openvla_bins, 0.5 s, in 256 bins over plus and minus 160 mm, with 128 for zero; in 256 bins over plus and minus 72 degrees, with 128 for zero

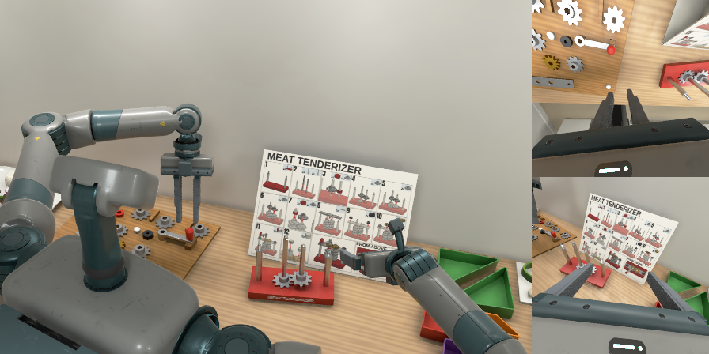R 246 174 1422, -15 -2 99, 99 -8 15, 128. L -203 106 1602, -3 97 25, 100 3 -1, 31. Base. Camera 1169, 2 -82 -57

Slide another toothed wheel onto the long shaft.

127 128 128 128 128 128 255 58 142 159 128 127 127 62 128 128 128
